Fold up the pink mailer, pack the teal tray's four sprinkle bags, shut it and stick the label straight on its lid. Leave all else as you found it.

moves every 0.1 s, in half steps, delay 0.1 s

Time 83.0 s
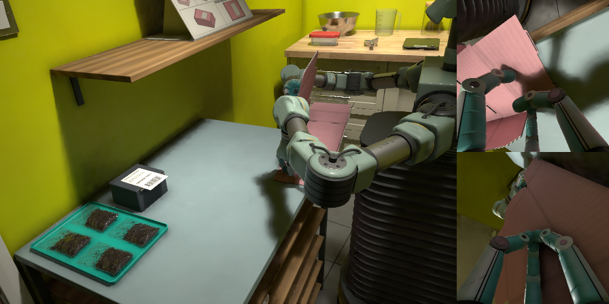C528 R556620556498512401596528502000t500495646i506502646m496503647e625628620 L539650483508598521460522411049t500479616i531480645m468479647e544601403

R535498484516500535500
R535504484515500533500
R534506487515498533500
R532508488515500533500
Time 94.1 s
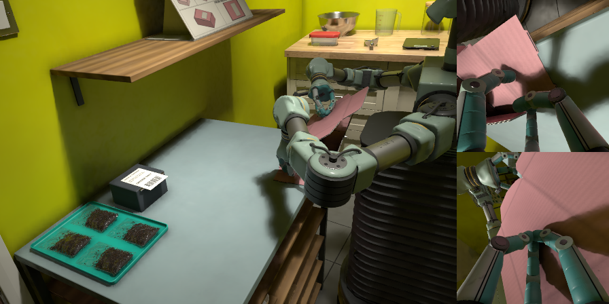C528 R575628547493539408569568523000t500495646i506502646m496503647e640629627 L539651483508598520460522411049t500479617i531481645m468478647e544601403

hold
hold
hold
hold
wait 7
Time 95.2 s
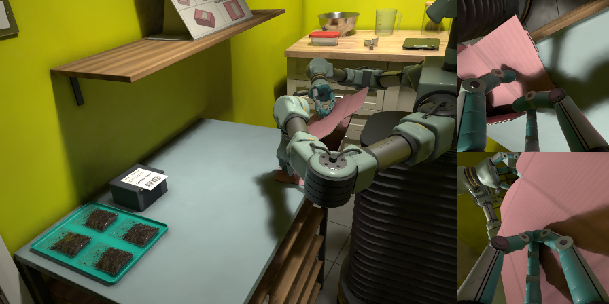C528 R575628547493539408569568523000t500495646i506502646m496503647e640629627 L539651483508598520460522411049t500479617i531481645m468478647e544601403

hold
hold
hold
hold
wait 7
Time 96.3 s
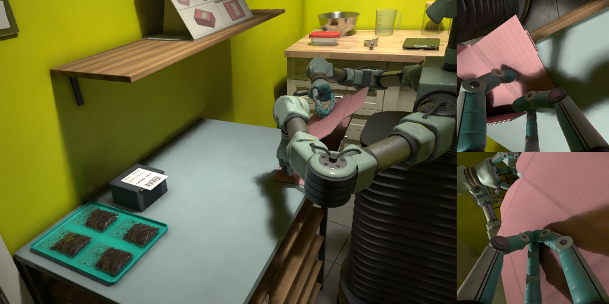C528 R575628547493539408569568523000t500495646i506502646m496503647e640629627 L539651483508598520460522411049t500479617i531481645m468478647e544601403

hold
hold
hold
hold
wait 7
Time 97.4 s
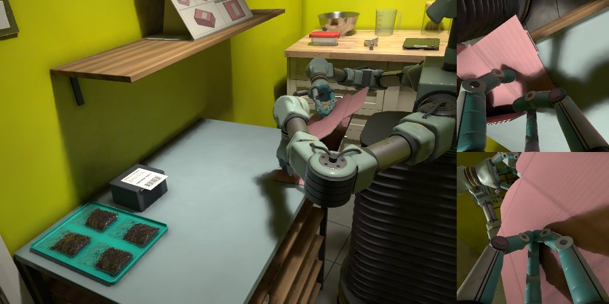C528 R575628547493539408569568523000t500495646i506502646m496503647e640629627 L539651483508598520460522411049t500479617i531481645m468478647e544601403

hold
hold
hold
hold
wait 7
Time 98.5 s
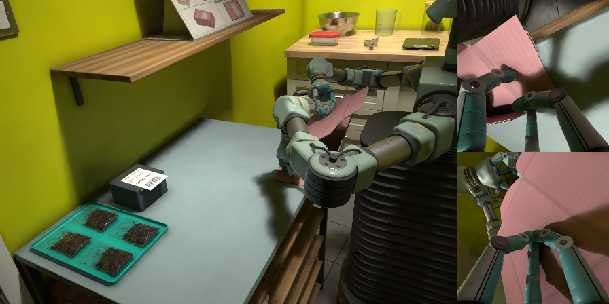C528 R575628547493539408569568523000t500495646i506502646m496503647e640629627 L539651483508598520460522411049t500479617i531481645m468478647e544601403

hold
hold
hold
hold
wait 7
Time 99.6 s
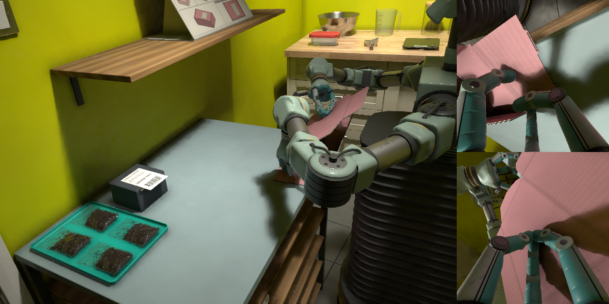C528 R575628547493539408569568523000t500495646i506502646m496503647e640629627 L539651483508598520460522411049t500479617i531481645m468478647e544601403

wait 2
R488492504492502489500
R478484509483506477500
R466478513477508469500
R465476516478508466500
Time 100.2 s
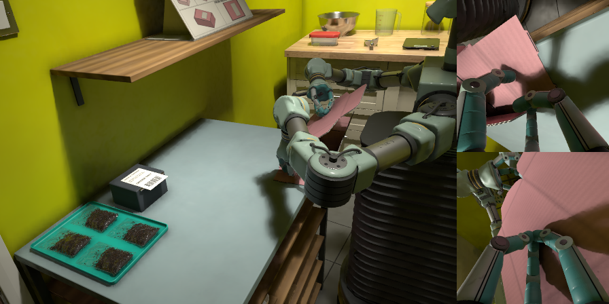C528 R573626548494535407573565520000t500495646i506502646m496503647e638629627 L539651483508598520460522411049t500479616i531481645m468478647e544601403

R461478516477506465500
R459480517479506464500
R458484520480504463500
R460486523483502464500
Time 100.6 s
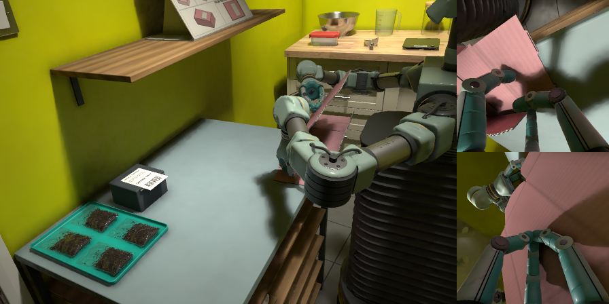C528 R567622551496523403587549508000t500495646i506502646m496503647e634630624 L539651483508598520460522411049t500479616i531481645m468478647e544601403

R465486528483502464500
R469490532483502464500
R470494536483502464500
R468496537482500462500
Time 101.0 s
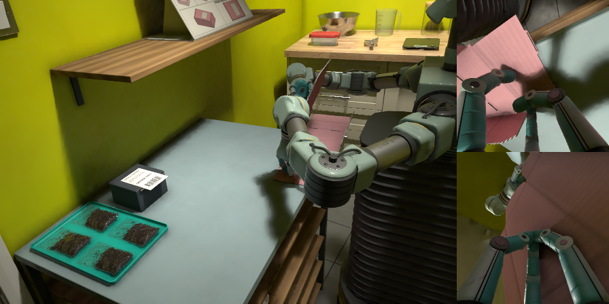C528 R560620556499513401596529502000t500495646i506502646m496503647e628629622 L539651483508598520460522411049t500479617i531481645m468478647e544601403

R469500539482500462500
R470504538485502463500
R471506540485502463500
R470508538485502463500
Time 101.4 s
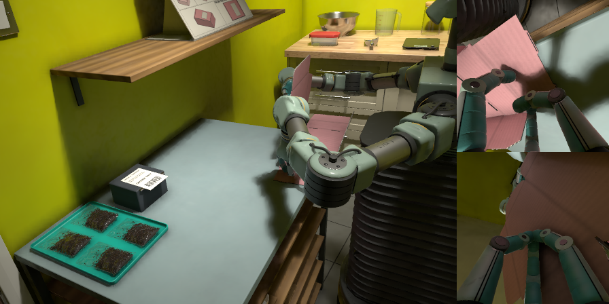C528 R554620563500502400600505500000t500495646i506502646m496503647e624628619 L539651483508598520460522411049t500479616i531480645m468478647e544601403

R471510540483502464500
R471512540483502464500
R470514538484502461500
R472514533485500463500
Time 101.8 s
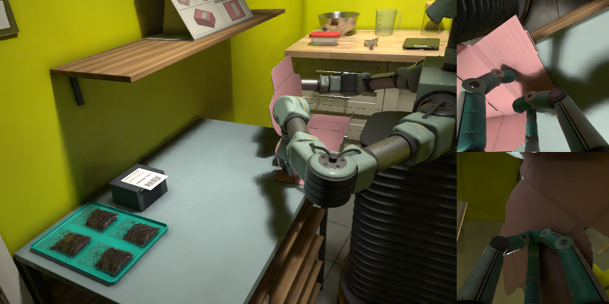C528 R549621571498492400598482499000t500495646i506502646m496503647e619628616 L539651483508598520460522411049t500479617i531481645m468478647e544601403

R482510521490500476500
R491502509494500489500
hold
hold
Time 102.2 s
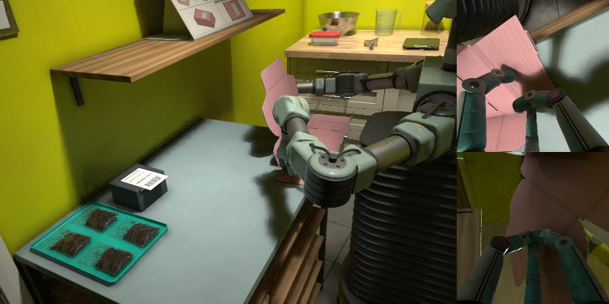C528 R544623576496485401594466501000t500495646i506502646m496503647e613627612 L539651483508598520460522411049t500479617i531480645m468478647e544601403

hold
R506500508506502494500 L503502501497500499500
R512500519511504487500 L504488503499502498500
R517498532519508481500 L506478508501502497500t500500501
R523498540524510476500 L509468513504502498500t500500502
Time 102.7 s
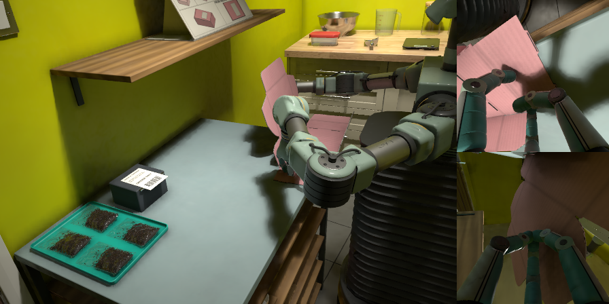C528 R545624577494488401593462499000t500495646i506502646m496503647e615626613 L539650484508598520460522411048t500479616i531481646m467479647e544601403

R527500542528512472500 L516468521t500500502
R526504541529512469500 L521474527
R524506537529512469500 L527482538t500500498
R521506536529512469500 L529486546t500500497
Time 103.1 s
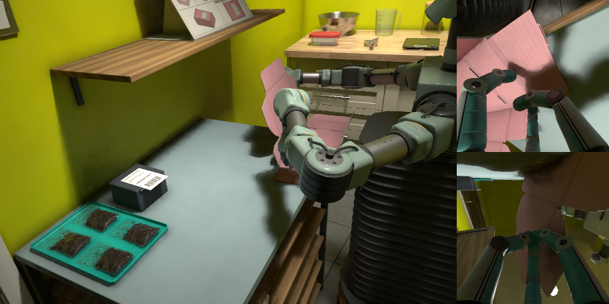C528 R548625584487505401584448486000t500495646i506502646m496503647e623621621 L541645487509597522460524412049t500479619i531481646m466480648e542600406

R520506533529510469500 L530488552
R516508530529510469500 L530490557
R512510523530510471500 L531492558
R511510517527512470500 L533492557
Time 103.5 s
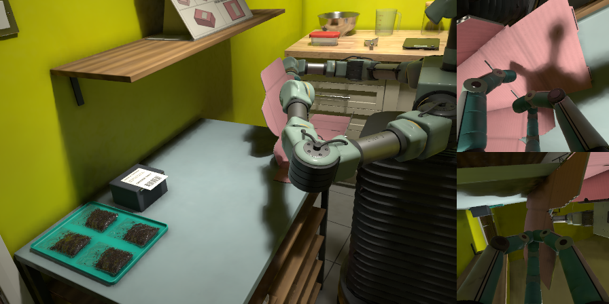C528 R551627591483526405571437470000t500495646i506502646m496503647e628615626 L546644496509597522460524412049t500479616i531481646m466480648e537599415

R509510509524516469500 L533492555t500500501
R509512504519518467500 L532494553t500500502
R508514503514522467500 L531498554t500500502
R507518501512524467500 L529500555t500500502
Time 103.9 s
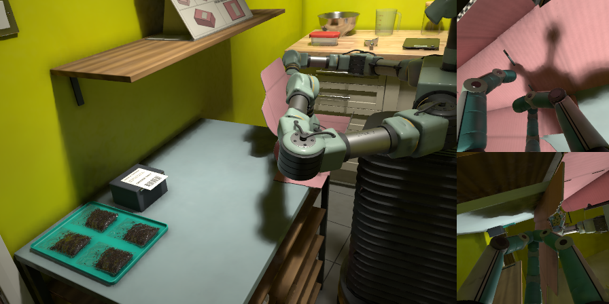C528 R552630593482543412555430454000t500495646i506502646m496503647e632610628 L552643506509597521460523412049t500478617i531481646m466480648e533599427

R506520499510526468500 L530504557t500500501
R505522497510526468500 L528506558t500500498e490500566
R504526495510526468500 L527508556
R503528496509526466500 L525510552
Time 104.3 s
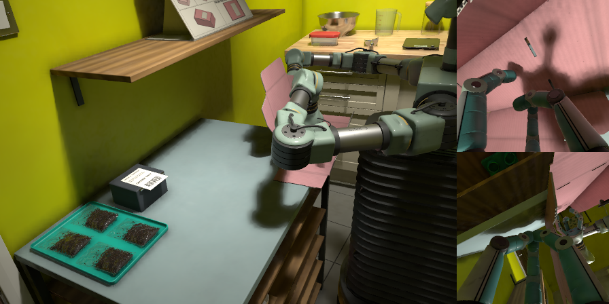C528 R553634594479553418531424443000t500495646i506502646m496503647e635609630 L557643517510597521460524412049t500479618i531481646m466480648e531600439

R505532497509526466500 L523512547
R507532496508526469500 L521516541
R506534494508528469500 L515522528t500500501
R506534494508526469500 L511528517
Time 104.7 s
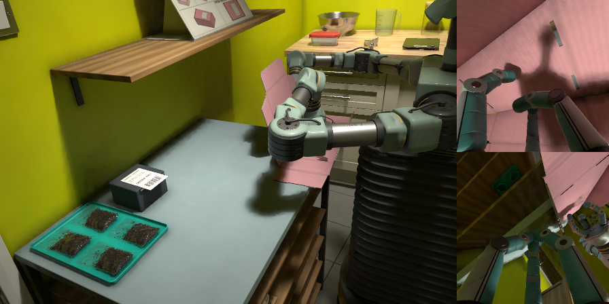C528 R553641594478562425505424436000t500495646i506502646m496503647e637609631 L561646526509597521460523412049t500479616i531481646m466480648e530600449

R503528494507522471500 L504532507t500500502
R502522495507516478500 L501530502t500500502
R502512495505510488500 L502520499t500500501
L503518496t500500498
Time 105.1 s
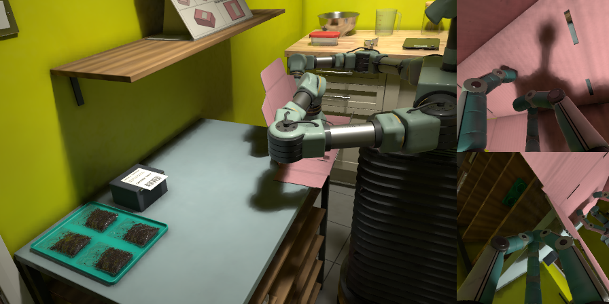C528 R554647593479569431482428433000t500495646i506502646m496503647e637608631 L562650529509597522459524412048t500479618i531481646m467480647e530604452

Lt500500497
hold
hold
R509494495
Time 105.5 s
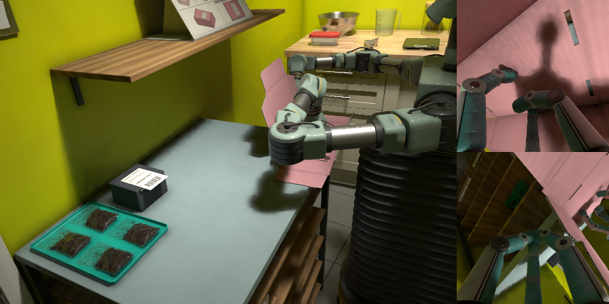C528 R554648593479570432480429433000t500495646i506502646m496503647e637608631 L562651528509597524459525412049t500478616i531481645m467480647e530604451

R520490491
R537486492500502500500
R548484493499504498500
R553480490499506498500e555490518
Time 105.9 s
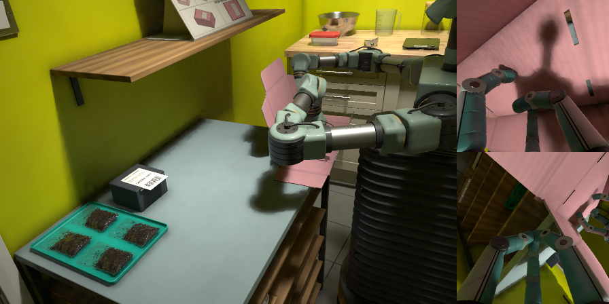C528 R558646592479571432479429433000t500495646i506502646m496503647e640608632 L562651528509597524459525412049t500478616i531481645m467480647e530604451

R553478485500508500500
R550478478500508500500
R546482471500506500500
R539484466500506500500
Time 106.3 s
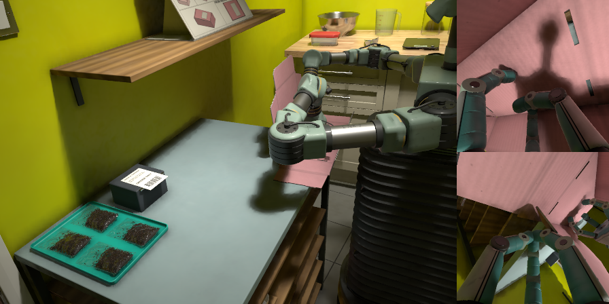C528 R567643590476571433476429434000t500495646i506502646m496503647e651606635 L562651528509597524460525412048t500479616i531481645m467480647e530604451

R534486462500506500500
R526486459500506500500
R521488457500506500500
R514488459500508500500
